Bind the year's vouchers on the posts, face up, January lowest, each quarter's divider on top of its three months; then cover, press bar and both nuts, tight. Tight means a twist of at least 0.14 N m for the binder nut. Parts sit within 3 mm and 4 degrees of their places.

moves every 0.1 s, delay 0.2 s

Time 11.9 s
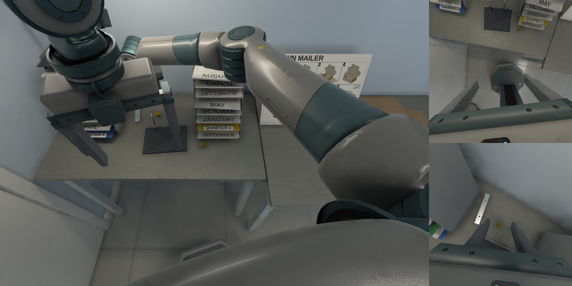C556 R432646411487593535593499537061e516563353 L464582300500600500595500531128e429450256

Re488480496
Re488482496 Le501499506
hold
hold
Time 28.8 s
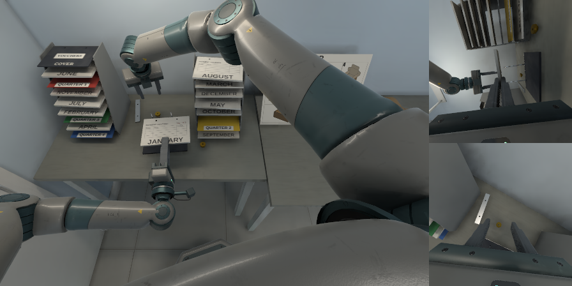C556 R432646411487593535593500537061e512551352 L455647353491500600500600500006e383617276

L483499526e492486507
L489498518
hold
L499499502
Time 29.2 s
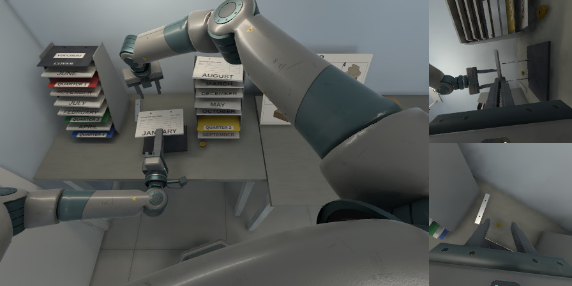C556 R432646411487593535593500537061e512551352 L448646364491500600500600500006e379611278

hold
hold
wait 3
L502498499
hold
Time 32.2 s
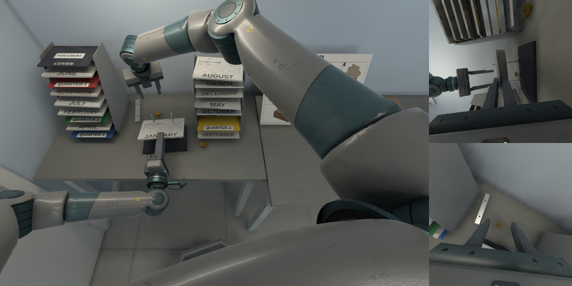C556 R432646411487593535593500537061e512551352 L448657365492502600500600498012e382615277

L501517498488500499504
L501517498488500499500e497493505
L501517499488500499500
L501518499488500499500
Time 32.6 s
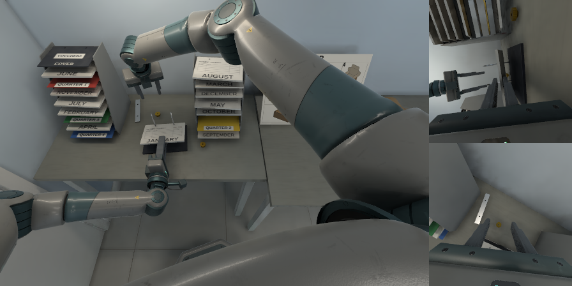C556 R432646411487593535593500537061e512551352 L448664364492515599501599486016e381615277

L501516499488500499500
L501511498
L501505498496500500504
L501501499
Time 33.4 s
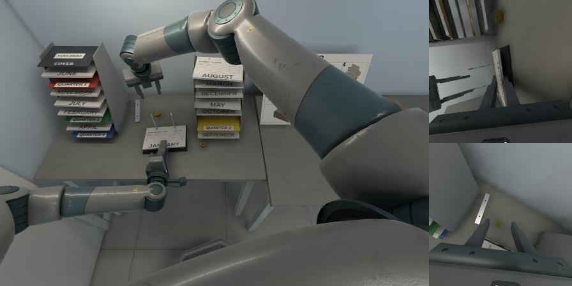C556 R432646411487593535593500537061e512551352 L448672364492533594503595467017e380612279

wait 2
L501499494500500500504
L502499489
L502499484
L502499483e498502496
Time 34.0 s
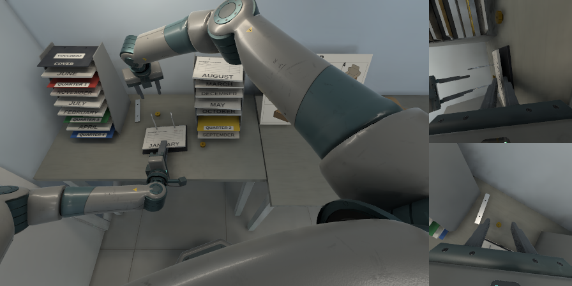C556 R432646411487593535593500537061e512551352 L448672363492533594503594467021e380612278

L502499483
L502499484
L502499489
L501499494
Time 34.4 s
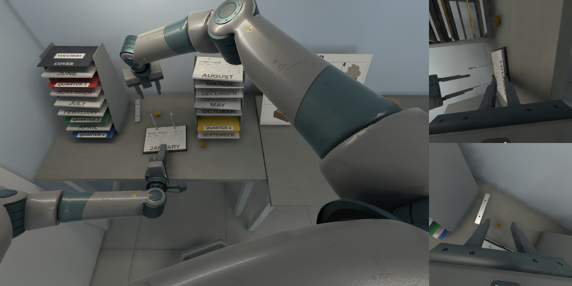C556 R432646411487593535593500537061e512551352 L448672358492533594503594467021e379613277

hold
hold
hold
L481493502503501500500
L462486505505502500503e470480487
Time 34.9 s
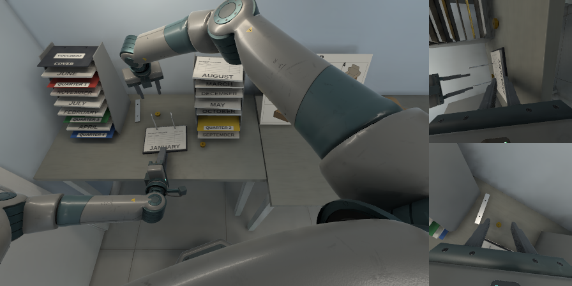C556 R432646411487593535593500537061e512551352 L449672355492533594503594467021e379614275

L446481506507502501500
L444479506507503500495e460470479
L444479506507503500500
L443478508507503500500
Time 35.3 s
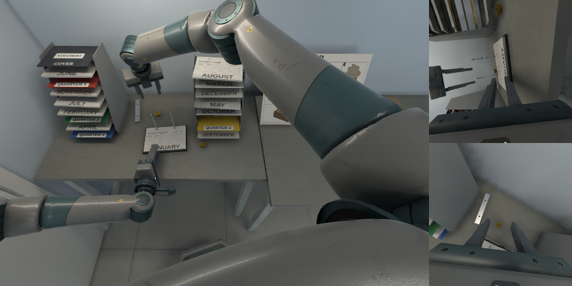C556 R432646411487593535593500537061e512551352 L435667357494528596502596473022e367607269

L444479507507502501500e469472475
L444479506507502501500
L444479505507502501500e475474476
L443479506507503500503
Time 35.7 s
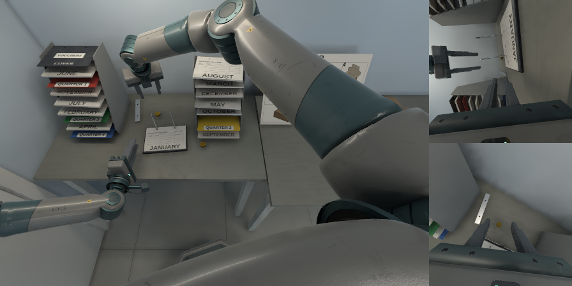C556 R432646411487593535593500537061e513551352 L418661360497520598501598480019e358599262

L443479506507503500500
L444479506507502500495e483480479
L445479506507502501500
L446478507507502501500
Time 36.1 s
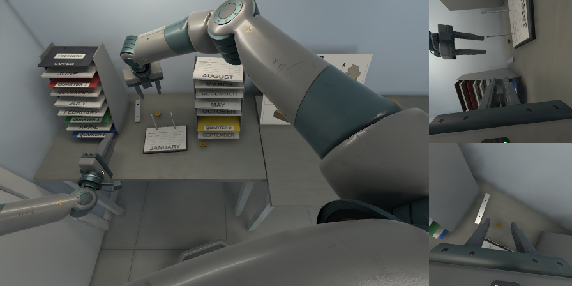C556 R432646411487593535593500537061e513552352 L395654363500511599501599489022e348589251

L449480508507502500500e491486489
L456482511506502500500
L470488518
L482492524
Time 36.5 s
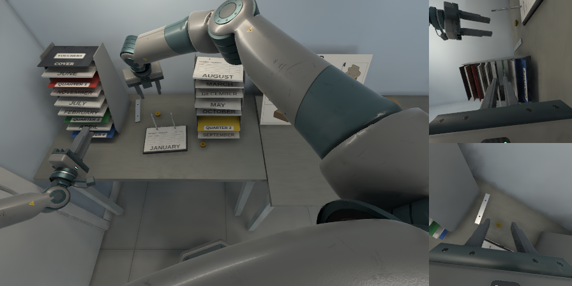C556 R432646411487593535593500537061e513551352 L378647365502504600500600496017e345585247

L494496519
L499497510
L501498502
hold
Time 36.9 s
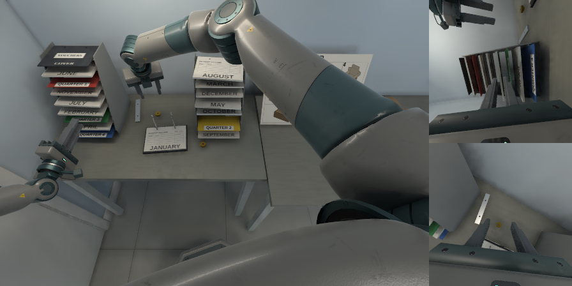C556 R432646411487593535593500537061e513551352 L370644372504500600500600500017e345583249

hold
hold
hold
Le502507498
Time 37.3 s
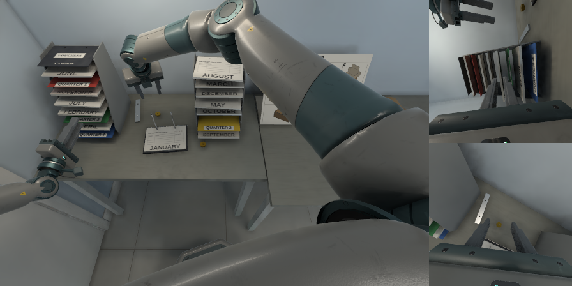C556 R432646411487593535593499537061e513551352 L370644373503500600500600500017e345583249

Le502513491
Le502518486
Le503520485
Le504520485
Le505520485
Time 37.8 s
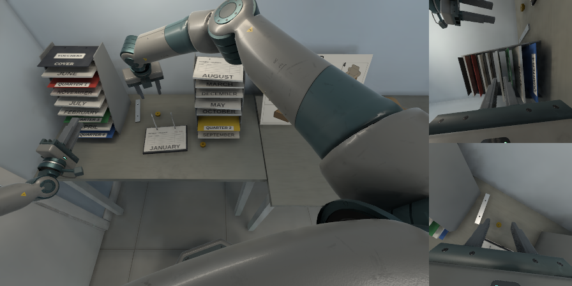C556 R432646411487593535593500537061e513551352 L370644373503501600500600499017e345586246

Le505520486
Le506520487
Le507521487
Le508521488
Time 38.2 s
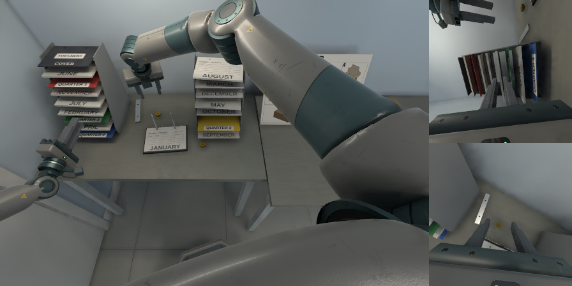C556 R432646411487593535593500537061e513551352 L370645373503501600500600499017e346593240

Le508521488
Le509521489
hold
hold
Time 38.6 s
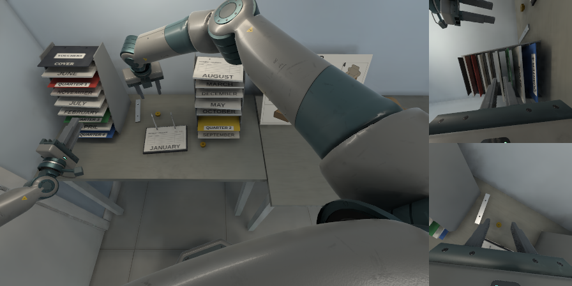C556 R432646411487593535593500537061e513551352 L370644373503501600500600499017e348599235

hold
hold
L501498507
L501498513
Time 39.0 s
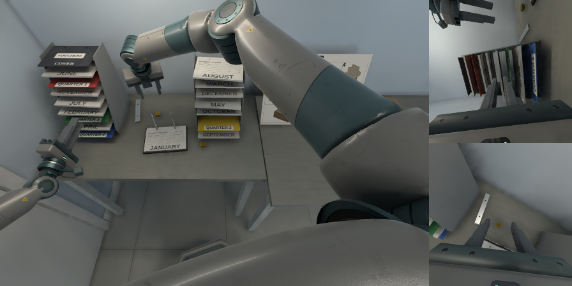C556 R432646411487593535593500537061e513551352 L370644373503501600500600499017e350603233

L501498517
L502499516
L501499515
L502498515
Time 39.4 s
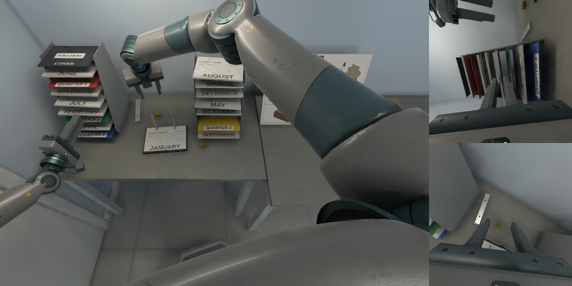C556 R432646411487593535593500537061e513551352 L369644377504500600500600500017e351604236

L502498515
L502498514
L502499509
L501498504
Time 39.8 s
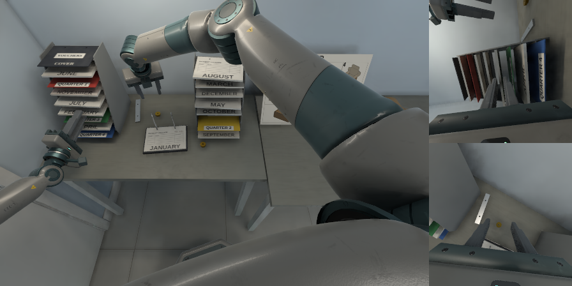C556 R432646411487593535593499537061e513551352 L370644383504500600500600500017e353605240

hold
hold
hold
L502499499500500500483
hold
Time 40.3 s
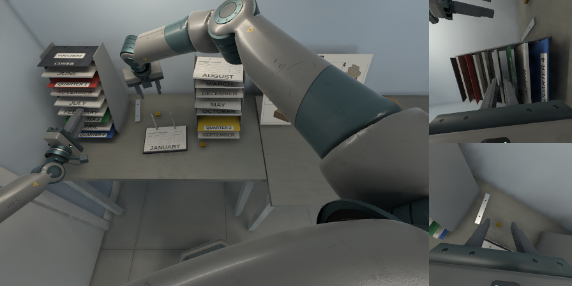C556 R432646411487593535593499537061e513551352 L370644385504500600500600500017e353605242

hold
hold
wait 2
L501497495
L501496488
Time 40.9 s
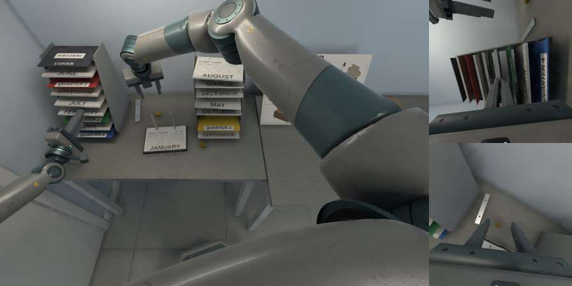C556 R432646411487593535593500537061e513551352 L370644385503500600500600500006e354605242

L500496473
L500496458
L501496449
L502496447
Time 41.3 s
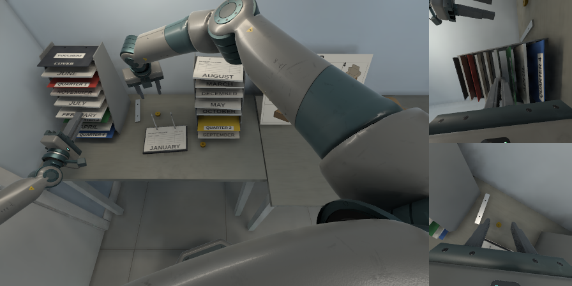C556 R432646411487593535593500537061e513551352 L370644379503501600500600499006e352604238

L507496451
L515498458501500500500
L532499470501499500500
L548501481501498500500e508514497
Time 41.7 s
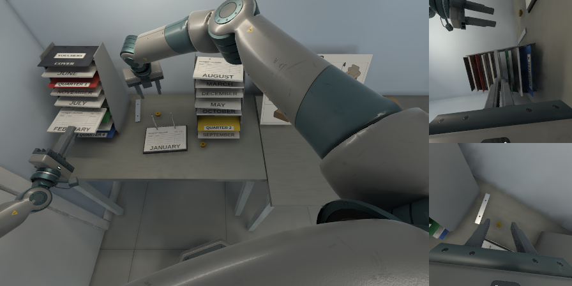C556 R432646411487593535593499537061e513551352 L370644361503501600500600499006e347600225

L558502489501497500500
L562503492501496500500
L562502492
L562502491501497500500e521530513
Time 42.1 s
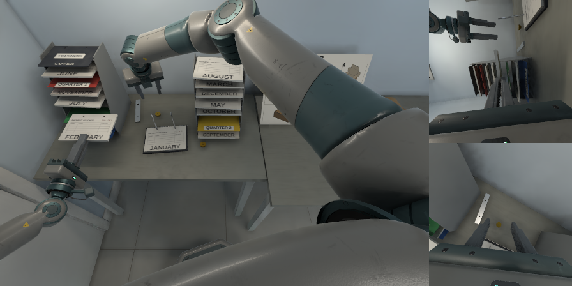C556 R432646411487593535593500537061e513552352 L386645354500501600500600499006e349603221

L561502491501497500500
L561502492501497500500
L560502495500497500500
L558501499500497501500e533534521
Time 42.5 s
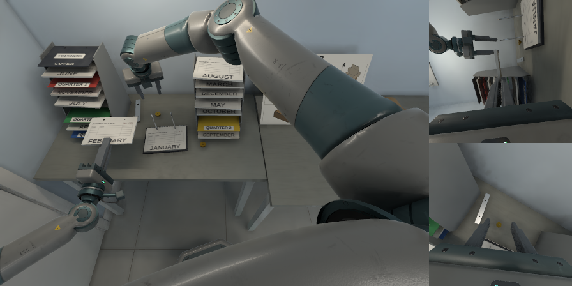C556 R432646411487593535593500537061e513552352 L407646351496500600500600500006e356614224

L552500505
L544500510
L538499514
L535499517e526516525
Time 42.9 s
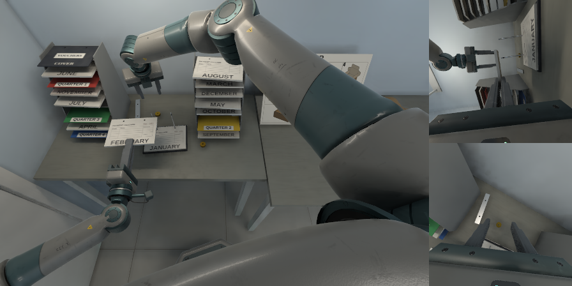C556 R432646411487593535593500537061e512551352 L426647352492500600500600500006e367626230

L534499519
L534499521
L533500522500500500500
L531499521e527510527
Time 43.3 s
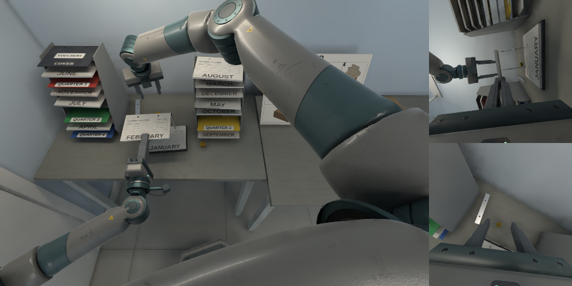C556 R432646411487593535593499537061e512551352 L438647358493500600500600500006e376632238

L522499514
hold
L504499501
hold
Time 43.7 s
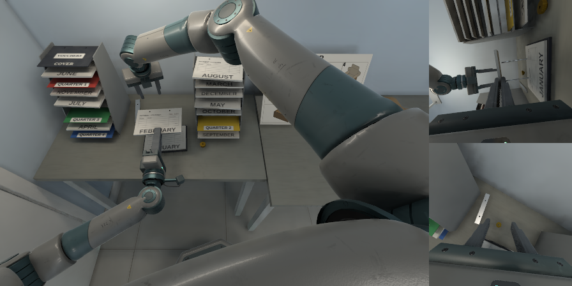C556 R432646411487593535593500537061e512551352 L447647364492500600500600500006e385636246

hold
hold
L500500500501499500500
L500503499
L500505499500499500500
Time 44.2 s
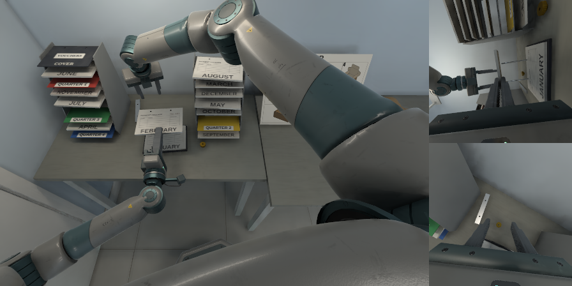C556 R432646411487593535593500537061e512551352 L448647364492500600500600500006e386636247

L501505499500499500500
L501505499
L501506499
L501507499
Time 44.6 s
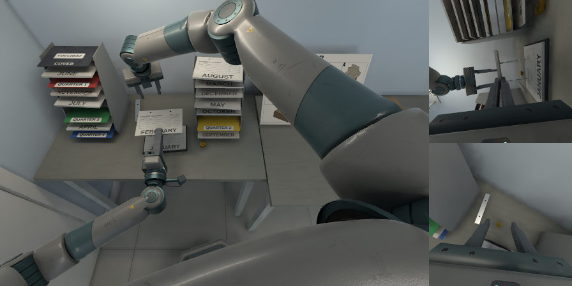C556 R432646411487593535593500537061e512552352 L448649364491500600500600500006e387637246

L501507500
hold
hold
hold
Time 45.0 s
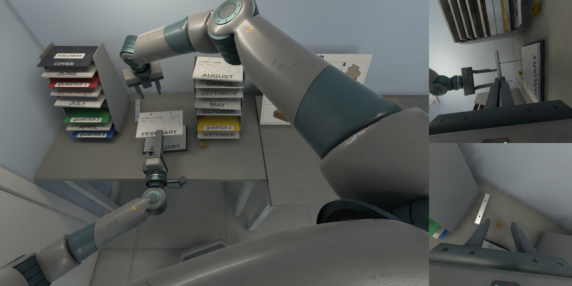C556 R432646411487593535593500537061e512552352 L448652364491500600500600500006e388638246

L501505500500500500514
L501511499500500500504
L501515499499500500500
L501516499497500500492
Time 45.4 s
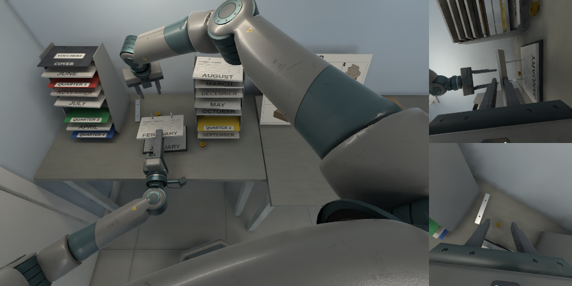C556 R432646411487593535593500537061e512552352 L448654364491500600500600500020e388638245

L501515500494500500500
L501516500491500499500e498497505
L501516499490500499500
L500516499489500499503
